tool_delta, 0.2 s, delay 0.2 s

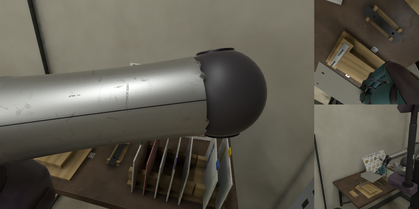R -216 412 540, -97 15 22, 13 99 -8, 0, tips 15 40 124, 22 52 125, 5 52 125, -10 43 56, -22 42 51. Base. Camera 592, 4 53 84, 100 -7 0

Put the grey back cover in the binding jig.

R503565545515501500501t503521491i498488495m500489494r500500500l501500500 B500500500
